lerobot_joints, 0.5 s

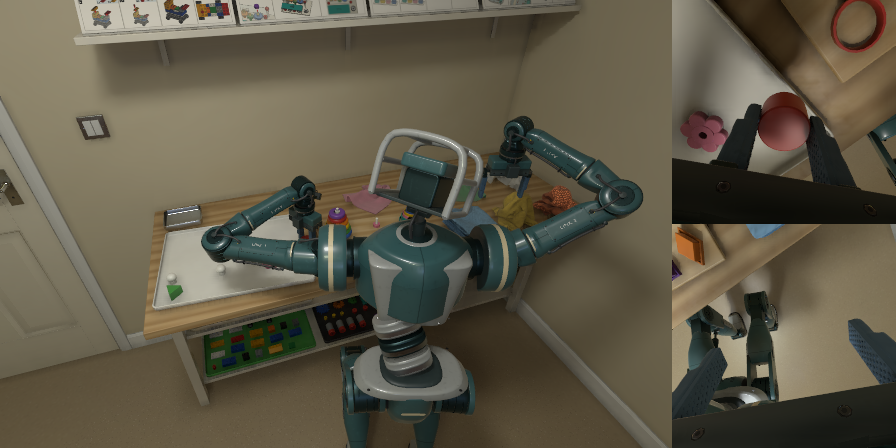R joints 0 121 39 115 -44 105 -137, 285 -303 289, 0 0 -100, 0 -100 0, 110. L joints 81 83 -61 136 -76 104 15, 289 308 102, 0 0 -100, -64 -76 0, 41. Torso joints 256. Base. Camera -729 186 909, 81 2 -59, 1 -100 -1
{"right_j1.pos": -0.2, "right_j2.pos": 121.5, "right_j3.pos": 38.9, "right_j4.pos": 114.7, "right_j5.pos": -43.8, "right_j6.pos": 105.4, "right_j7.pos": -137.2, "right_grip.pos": 100, "left_j1.pos": 80.5, "left_j2.pos": 82.6, "left_j3.pos": -61.0, "left_j4.pos": 136.4, "left_j5.pos": -76.4, "left_j6.pos": 104.4, "left_j7.pos": 15.0, "left_grip.pos": 37, "t1.pos": 255.8, "forward.pos": 0.0, "left.pos": 0.0, "turn_left.pos": 0.0}

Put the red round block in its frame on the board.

{"right_j1.pos": 0.1, "right_j2.pos": 121.7, "right_j3.pos": 38.6, "right_j4.pos": 114.5, "right_j5.pos": -43.6, "right_j6.pos": 105.4, "right_j7.pos": -137.4, "right_grip.pos": 100, "left_j1.pos": 85.2, "left_j2.pos": 60.6, "left_j3.pos": -66.2, "left_j4.pos": 134.0, "left_j5.pos": -78.0, "left_j6.pos": 105.7, "left_j7.pos": 32.8, "left_grip.pos": 34, "t1.pos": 254.9, "forward.pos": 0.0, "left.pos": 0.0, "turn_left.pos": 0.0}
